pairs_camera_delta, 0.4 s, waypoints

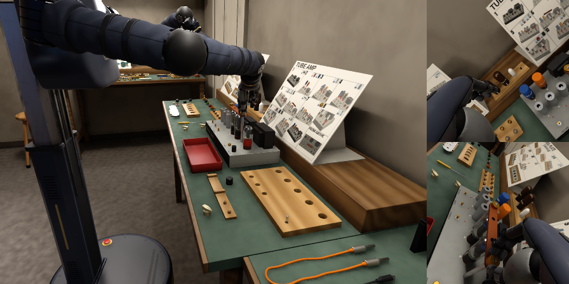R 108 -113 985, 0 88 47, 6 -47 88, 11, tips 15 34 124, 25 60 125, 6 61 125, -10 40 60, -21 39 55. L -18 -351 1202, 0 92 38, -100 2 -5, 96, tips 15 12 123, 21 -106 124, 4 -106 125, -13 -107 122, -28 -104 102. Base. Camera 450, 0 -92 -38

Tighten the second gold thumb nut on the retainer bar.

R: position x=+0 y=+0 z=+1 rotation rx=-0.2 ry=+24.5 rz=+10.1 grip=-11 thumb thumb_x=+2 thumb_y=+17 thumb_z=-6 index index_x=-2 index_y=-8 index_z=-3 middle middle_x=+0 middle_y=-7 middle_z=-3 ring ring_x=+0 ring_y=+1 ring_z=-3 little little_x=+0 little_y=+1 little_z=-2 | L: position x=+1 y=+0 z=+2 rotation rx=+0.0 ry=+0.0 rz=+0.0 | base forward=+0 left=+0 turn_left=+0.0
